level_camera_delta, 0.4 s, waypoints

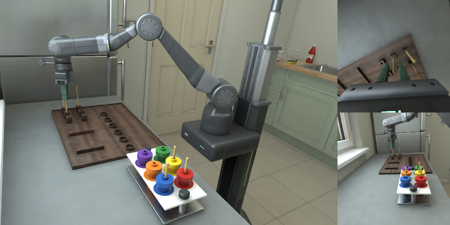R -424 409 1057, 0 100 0, -15 0 99, 26. Base. Camera 523, 4 39 92, 100 -9 0

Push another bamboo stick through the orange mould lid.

R500499500500500500474 B500500500
